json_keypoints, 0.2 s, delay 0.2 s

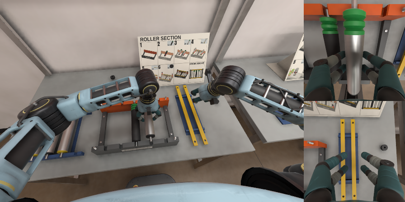R 453 -281 146, 40 -4 -91, 0 -100 5, 30, tips 19 -23 131, 19 23 131, -19 23 131, -19 -23 131. L 404 -24 106, 0 0 -100, 1 -100 0, 33, tips 19 24 130, 19 -25 131, -19 -25 131, -19 24 130. Base. Camera 126 -10 613, 58 -6 -81, -11 -99 0
{"right": {"points": [404.6, -275.4, 255.3, 453.2, -255.7, 144.5, 453.0, -305.9, 146.8], "thumb": [18.6, -23.1, 131.0], "index": [18.6, 23.3, 131.2], "middle": [-18.6, 23.4, 131.2], "ring": [-18.6, -23.3, 131.2]}, "left": {"points": [403.7, -24.1, 225.7, 403.9, -50.0, 105.6, 403.7, 2.8, 105.8], "thumb": [18.7, 23.7, 130.3], "index": [18.6, -25.3, 131.0], "middle": [-18.6, -25.3, 131.1], "ring": [-18.6, 23.8, 130.3]}, "base": [0.0, 0.0, 0.000]}

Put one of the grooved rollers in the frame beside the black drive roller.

{"right": {"points": [404.4, -275.1, 255.4, 453.1, -255.8, 144.6, 452.8, -305.4, 147.0], "thumb": [18.6, -23.7, 130.4], "index": [18.6, 22.9, 131.4], "middle": [-18.6, 22.9, 131.4], "ring": [-18.6, -22.9, 131.4]}, "left": {"points": [403.0, -24.8, 207.7, 403.2, -43.4, 87.6, 403.0, -5.1, 87.8], "thumb": [18.7, 0.6, 122.1], "index": [18.6, 11.6, 113.0], "middle": [-18.6, 11.6, 113.1], "ring": [-18.6, -9.9, 114.5]}, "base": [0.0, -0.1, 0.000]}
